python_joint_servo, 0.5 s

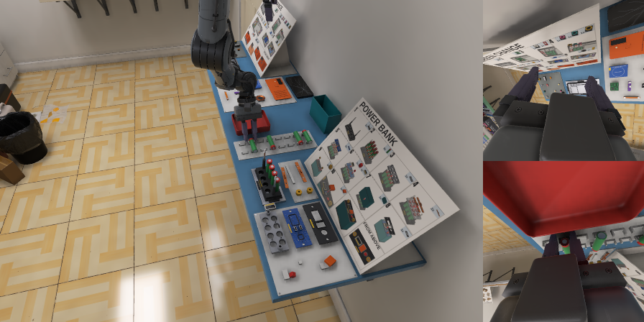R joints -11 12 -67 67 51 -70 -68, 119 -173 844, 1 -45 -89, 100 2 0, 25. L joints -24 29 -12 125 5 -90 -7, 325 329 1114, 20 30 -93, -41 -84 -35, 94. Torso joints 757. Base. Camera -84 -1002 1622, 14 67 -73, 98 -20 0
right.servo_j([-0.192, 0.204, -1.164, 1.164, 0.888, -1.218, -1.195])
right.gripper.move(0.025)
left.servo_j([-0.415, 0.505, -0.203, 2.182, 0.093, -1.572, -0.131])
left.gripper.move(0.094)
torso.move(0.757)
base.move(0.000, 0.000, 0.000)

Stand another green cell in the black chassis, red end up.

right.servo_j([-0.191, 0.227, -1.183, 1.209, 0.916, -1.243, -1.210])
right.gripper.move(0.000)
left.servo_j([-0.415, 0.505, -0.204, 2.181, 0.093, -1.572, -0.130])
